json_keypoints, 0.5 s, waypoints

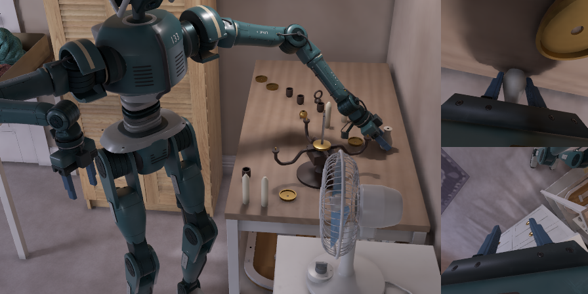R 316 -376 1082, 9 2 -100, -29 96 -1, 60. L 465 700 842, 50 50 -71, -71 71 0, 45. Base. Camera 1464 -779 1940, -68 50 -54, 61 79 -3
{"right": {"points": [305.9, -378.6, 1201.1, 327.8, -414.7, 1081.8, 304.5, -337.8, 1081.3]}, "left": {"points": [405.2, 640.8, 926.6, 442.3, 723.5, 841.5, 488.2, 677.4, 841.6]}, "base": [0.0, 0.0, 0.000]}

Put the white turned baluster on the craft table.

{"right": {"points": [305.9, -378.7, 1201.1, 327.7, -414.8, 1081.8, 304.5, -338.0, 1081.3]}, "left": {"points": [405.3, 640.7, 926.6, 430.0, 735.9, 841.6, 500.7, 665.0, 841.7]}}
